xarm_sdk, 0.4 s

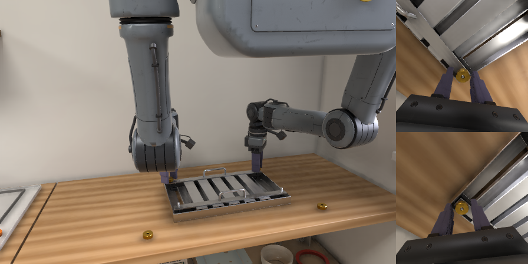R 473 -139 52, 0 0 -100, -83 56 0, 38. L 460 191 50, 0 0 -100, -71 71 0, 37. Base. Camera -473 260 458, 95 -18 -26, -19 -98 -3
right.set_servo_cartesian([473.0, -139.2, 52.0, 179.9, 0.0, -123.9])
right.set_gripper_position(339)
left.set_servo_cartesian([459.9, 190.8, 50.3, 179.9, 0.0, -135.1])
left.set_gripper_position(333)
base.move(0.0, 0.0, 0.0)

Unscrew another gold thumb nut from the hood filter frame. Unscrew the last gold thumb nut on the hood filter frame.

right.set_servo_cartesian([473.3, -138.2, 50.8, 179.8, 0.1, -175.0])
left.set_servo_cartesian([459.3, 191.0, 50.2, 179.9, 0.1, -186.2])
base.move(0.0, 0.2, 0.0)
